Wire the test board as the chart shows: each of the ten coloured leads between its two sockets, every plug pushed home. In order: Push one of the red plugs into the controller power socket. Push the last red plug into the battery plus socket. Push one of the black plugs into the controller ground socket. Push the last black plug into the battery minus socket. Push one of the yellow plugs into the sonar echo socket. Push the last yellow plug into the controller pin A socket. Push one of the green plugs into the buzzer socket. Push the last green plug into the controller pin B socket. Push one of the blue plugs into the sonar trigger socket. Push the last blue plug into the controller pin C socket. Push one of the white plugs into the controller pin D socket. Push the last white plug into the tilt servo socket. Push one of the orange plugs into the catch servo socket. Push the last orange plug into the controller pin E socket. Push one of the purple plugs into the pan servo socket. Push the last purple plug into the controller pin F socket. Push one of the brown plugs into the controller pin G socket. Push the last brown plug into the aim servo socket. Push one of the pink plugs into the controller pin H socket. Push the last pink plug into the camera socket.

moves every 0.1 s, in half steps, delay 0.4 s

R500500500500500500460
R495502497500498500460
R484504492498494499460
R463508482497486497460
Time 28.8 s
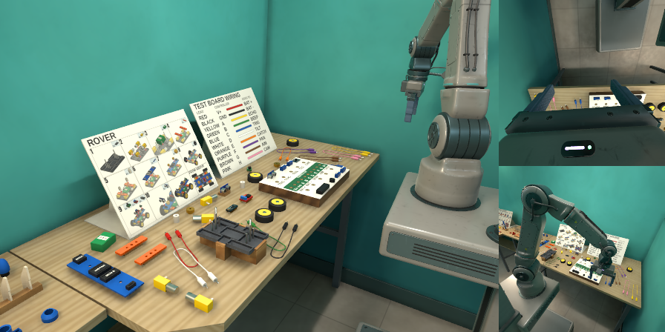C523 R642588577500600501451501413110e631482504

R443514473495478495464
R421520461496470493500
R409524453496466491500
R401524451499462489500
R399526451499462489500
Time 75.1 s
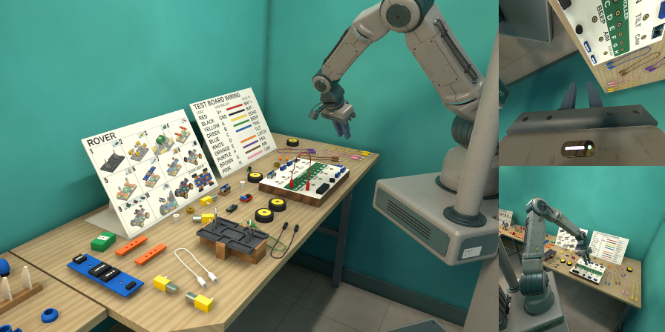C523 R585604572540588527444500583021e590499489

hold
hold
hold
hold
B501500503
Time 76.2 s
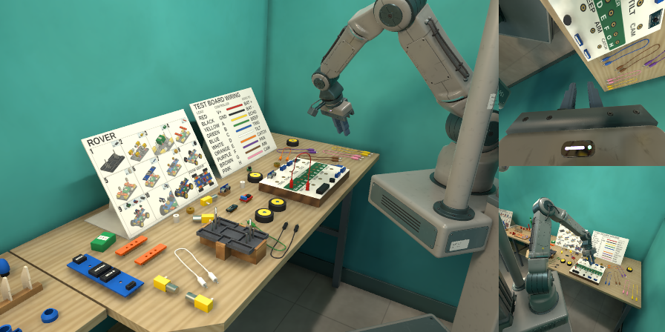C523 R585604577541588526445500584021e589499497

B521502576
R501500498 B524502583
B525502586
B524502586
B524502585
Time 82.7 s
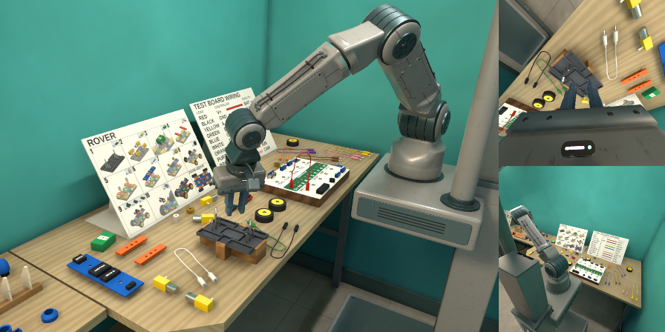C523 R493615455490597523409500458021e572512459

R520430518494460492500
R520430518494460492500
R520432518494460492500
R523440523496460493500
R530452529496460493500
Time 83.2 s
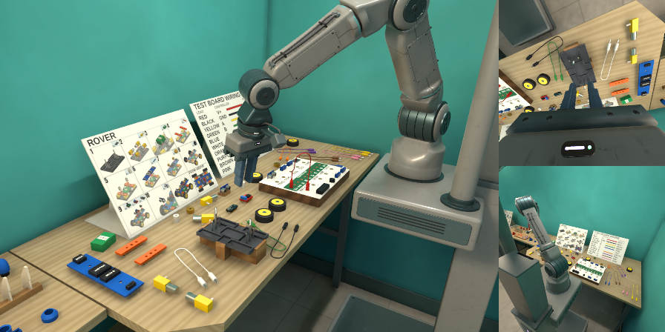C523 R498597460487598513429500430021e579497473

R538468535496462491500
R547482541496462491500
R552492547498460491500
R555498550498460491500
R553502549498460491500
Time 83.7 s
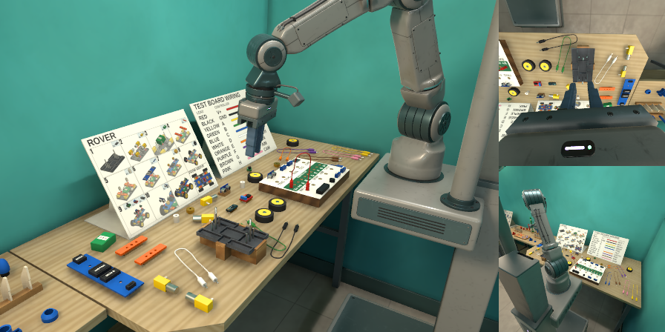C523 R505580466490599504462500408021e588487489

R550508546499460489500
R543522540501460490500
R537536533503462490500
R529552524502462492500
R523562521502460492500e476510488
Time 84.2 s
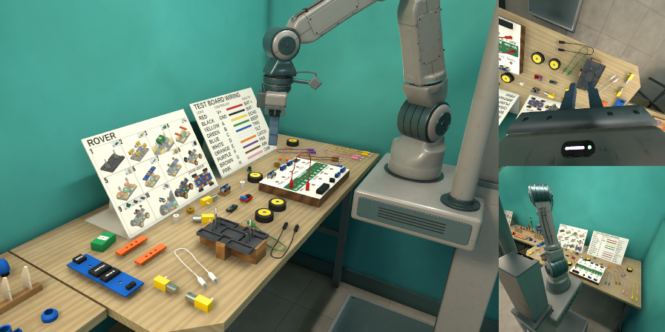C523 R517579477496600500492500400021e595482497

R518568517503460490500
R516570517503460490500
R518570517502460492500
R518570517504460493500
R519570515504460493500
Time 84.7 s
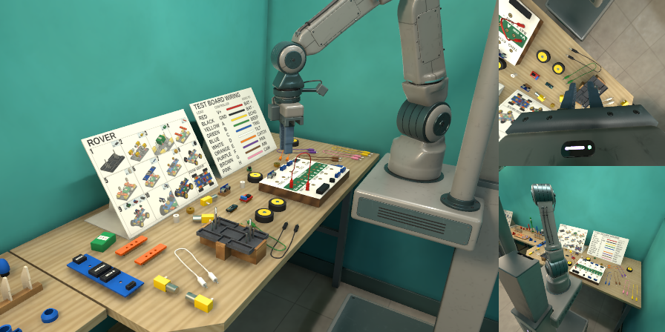C523 R525589485504600501527500404021e595482499

R518570517506460493500
R518570519505460495500
R518570517505460495500
R519570515505460495500
R518570517506460493500
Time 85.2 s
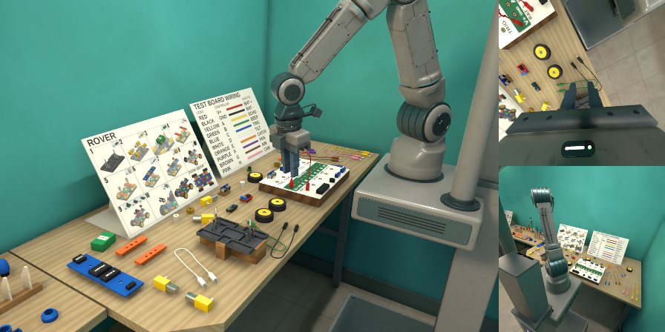C523 R530608489510599507559500419021e585487496

R518568517507462496500
R516570517507462496500e462538465
R515570514507466498500e463540461
R511568513504474499500e460544465
R508562510502484501500
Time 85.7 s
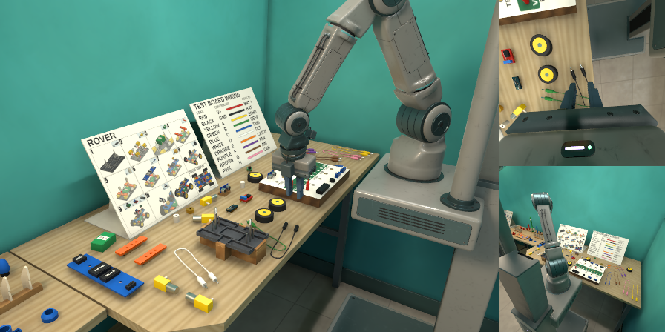C523 R534626493511598516584500445021e574494492

R505552505502492501500
R503534503
R501520502
R499508502
hold
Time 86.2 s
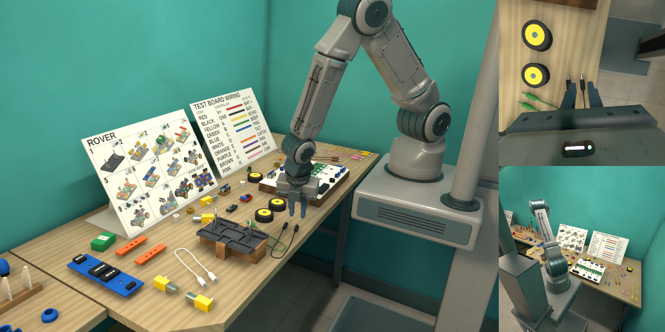C523 R537643497508597523595500468021e563504483

hold
hold
R500502500
R499506498
R497510495500498500500
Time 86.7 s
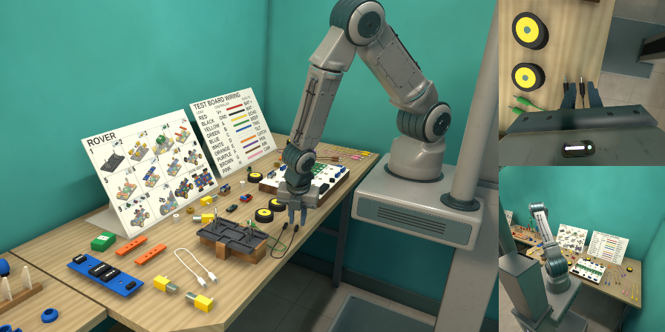C523 R537649497507597524595500469021e560508481

R497510497
R498510499
R500510500
R500512500
R500512500
R500512500
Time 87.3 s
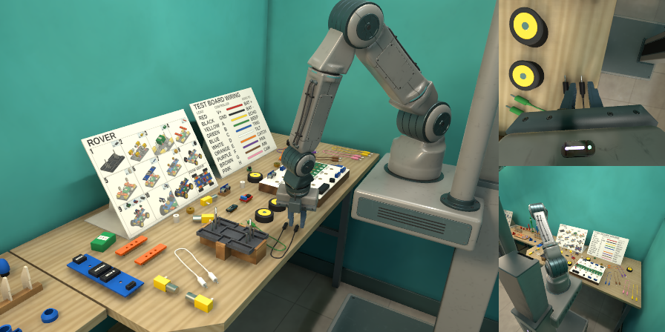C523 R537650497507597524595500470021e559510480

R500510500
R500500500
hold
hold
hold
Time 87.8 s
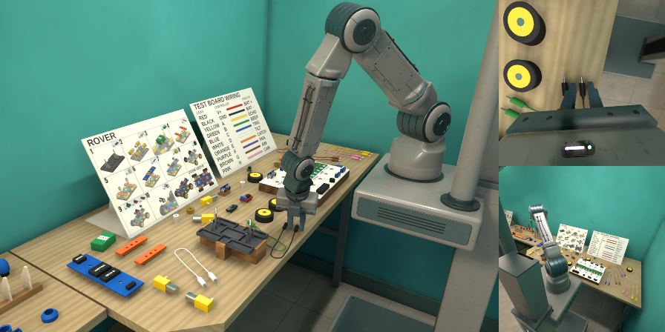C523 R537653497507597524595500470021e557512479

hold
hold
R502500501500500500479
hold
hold
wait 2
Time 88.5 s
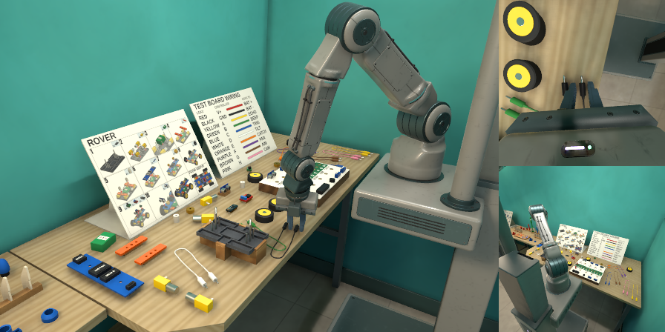C523 R537653497507597524595500470021e557512479

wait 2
R500496500
R500490500
R501476502498502499500
R507460506498506499500
R513442512500514500500
R519426513500518500500
R524412519501524498500
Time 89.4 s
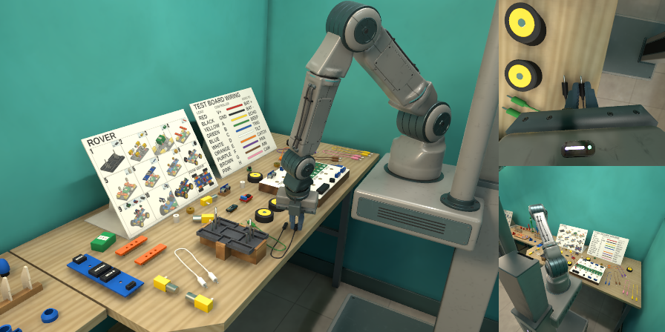C523 R537652496507597524595500470011e558511479

R527404524501528498500
R528400526501532498500
R529398524502534501500
R525396523502534501500
R520394520501534498500
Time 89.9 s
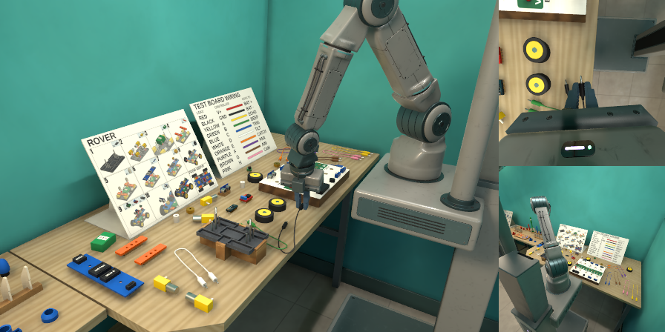C523 R541634500511597522590500456011e568498487

R510392517501534498500
R505392514501536498500
R499392512501536498500
R494392509500536500500
R486394507502534501500
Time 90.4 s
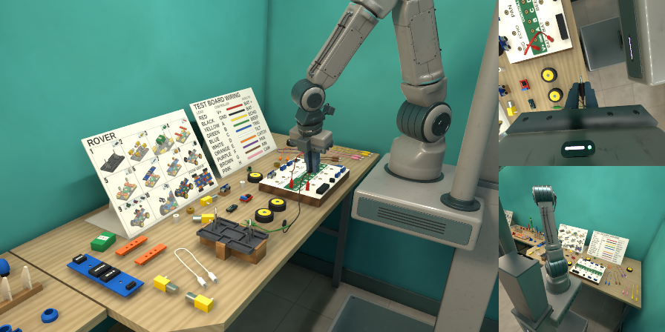C523 R547607506516597518573500432011e591483500

R479396503502534499500
R465406501501536498500
R452416500500536500500
R444428502500536500500
R436438500500536500500
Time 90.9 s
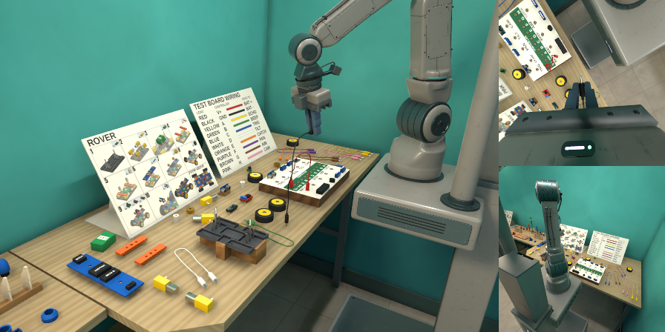C523 R547580508521597512549500413011e608478509

R425450501501536498500
R417460501500534500500e430518473
R411472501500534500500
R405484500502534501500
R402502501502532501500
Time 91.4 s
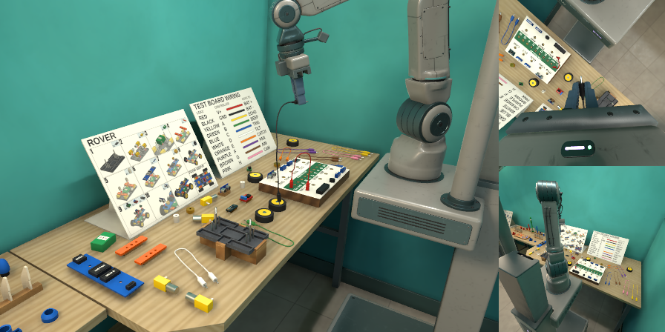C523 R534560508524597505520500402011e605479509

R402516501500528500500
R409530501499524502500
R415540502499522502500
R427548501499518502500
R438554500499516502500
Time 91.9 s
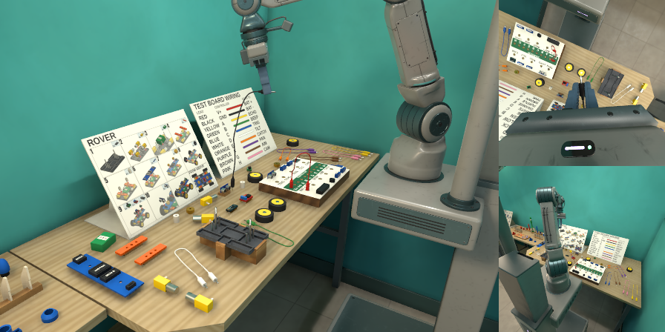C523 R508556509525597497488500401011e580488502

R455562498499512502500
R472568497500510500500
R491574494
R508578492
R526580488
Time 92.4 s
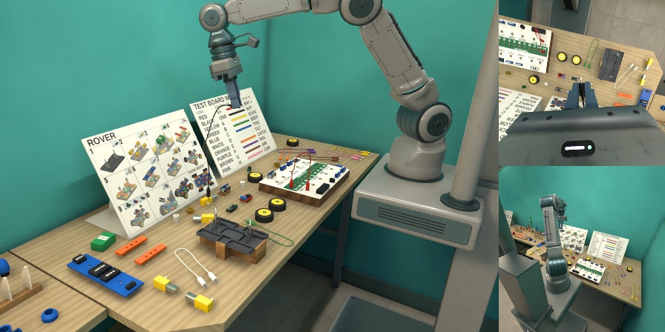C523 R492567509524597493474500404011e565498501

R538578487e511494482
R552572485
R565568482
R575564481
R580564480
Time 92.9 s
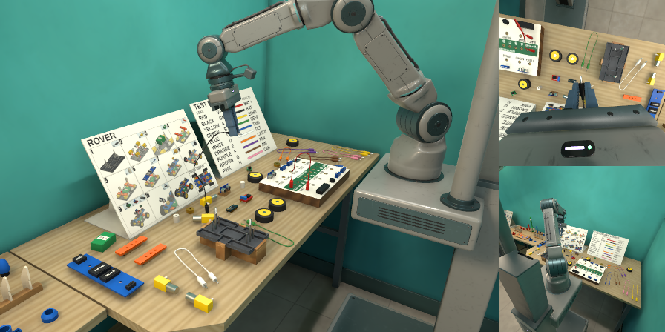C523 R492586507524597492471500404011e560502499

R578566479
R575570481
R571574482
R569578483
R560580485
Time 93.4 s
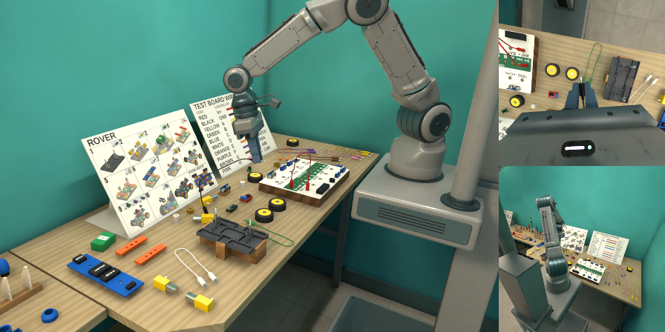C523 R510604502524597493471500404011e566497496

R551582487e478522482
R541582492
R533582492
R520576495
R511570499
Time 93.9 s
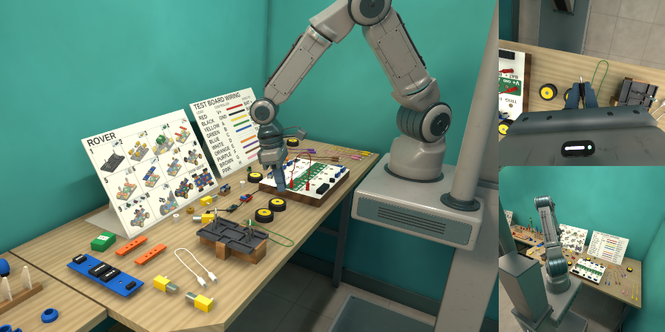C523 R528626497524597493471500404011e565499493

R504556501
R500542500
R500526500
R500514500
hold
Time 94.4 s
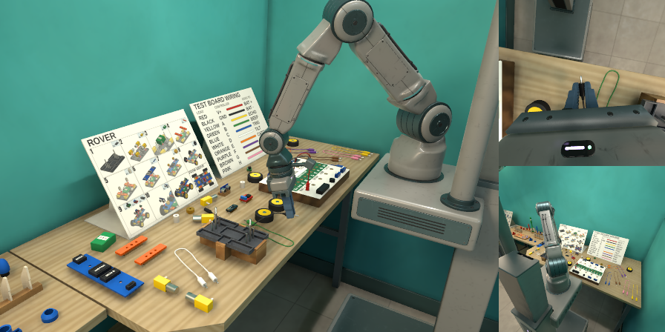C523 R533644496524597493471500404011e557507491

hold
hold
R500504500
R500508500
R500512500
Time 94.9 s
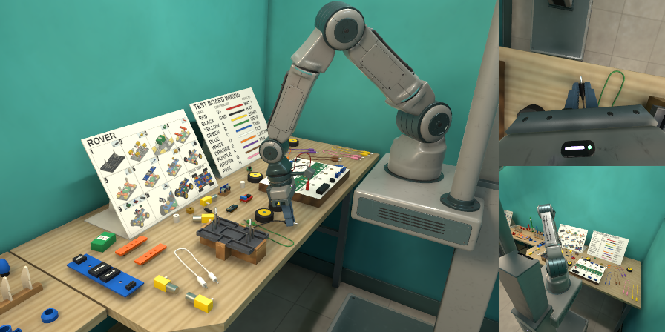C523 R532649496524597493471500404011e553512492

R500512500
R500512500
R500512500
R500512500
R500512500
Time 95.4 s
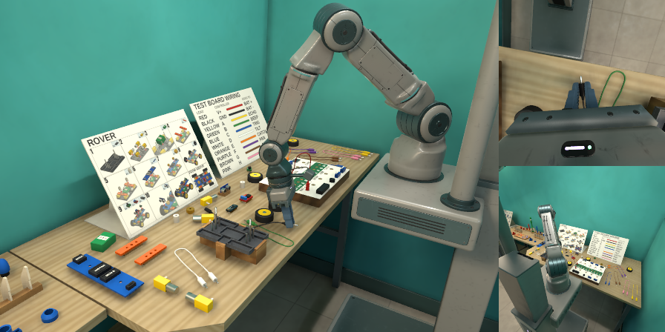C523 R532651496524597493471500404011e552513492

R499510502
R500500500
hold
hold
hold
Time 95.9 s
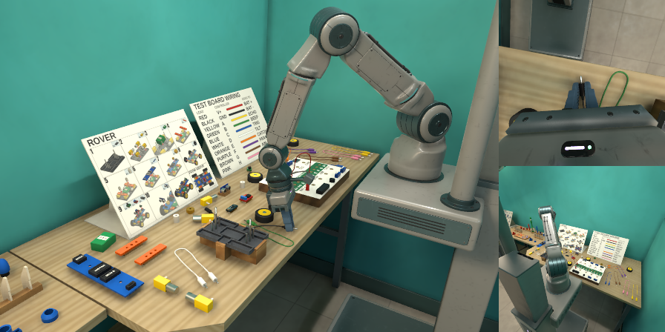C523 R532653496524597492471500404011e550515492

hold
hold
R501500502500500500511
hold
R500500500
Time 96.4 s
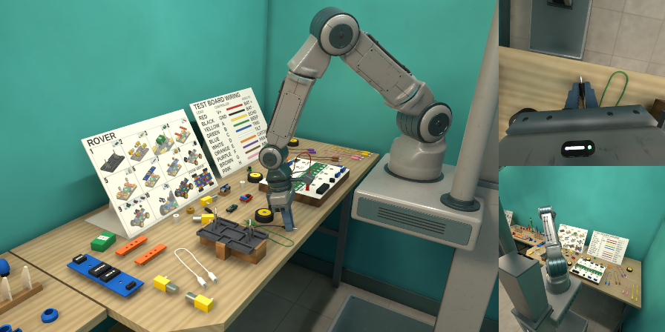C523 R532653496524597493471500404011e550515492

hold
hold
R500496500
R500490500
R500484500499500498500
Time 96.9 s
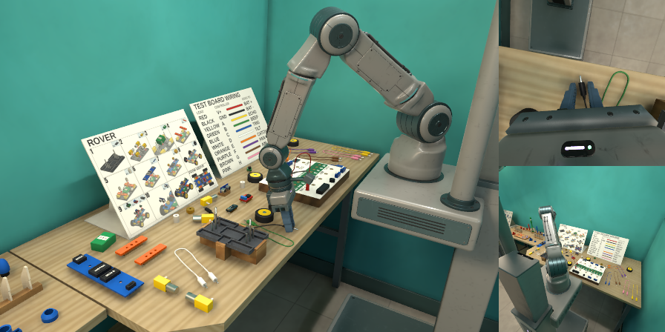C523 R532653496524597493471500404021e550515492

R500480500498500493500
R499482502496500484500
R499486502492500475500
R499492502490500468500
R498496499489500464500
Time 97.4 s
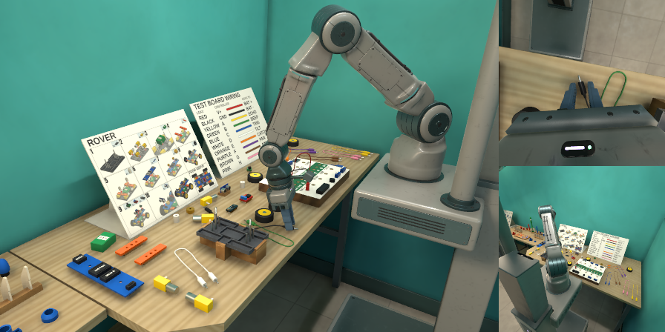C523 R532651496525596492471500404022e551514492

R500496500489500462500
R499496502489500462500
R499498502488502466500
R498498499489502470500
R498498499494500478500
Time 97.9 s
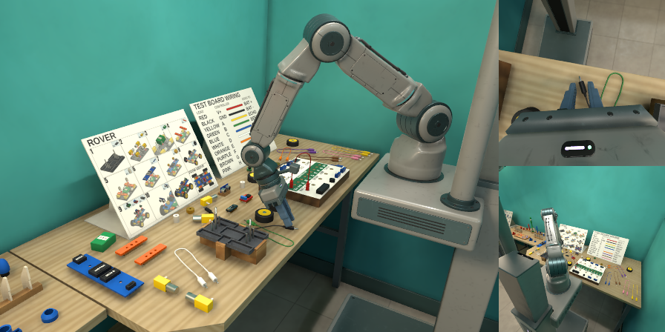C523 R532648496548587485471500404022e546519494

R500498500496500484500
R502500501496500491500
hold
hold
hold
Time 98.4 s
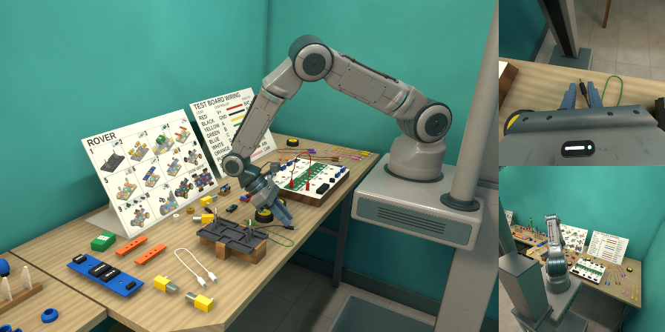C523 R532647496568570479471500404022e538531498

R500502500501494502500
R501504498502482507500
R503506497502472509500
R503508497501468511500
R502510499501472511500
R502510501e507498475
